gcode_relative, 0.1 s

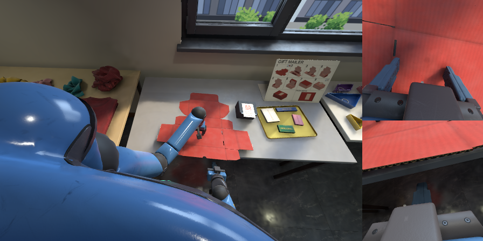R 377 -56 736, 72 25 -64, 33 -94 0, 0. L 504 124 796, 4 1 -100, 33 -95 0, 94. Base. Camera 93 30 1596, 48 23 -85, 43 -90 0

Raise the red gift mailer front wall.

T1 G91 G1 X0.0 Y0.0 Z0.0 A0.0 B0.0 C0.0 S0.3
T2 G91 G1 X0.5 Y-0.2 Z-5.6 A-0.1 B0.7 C0.0 S93.6
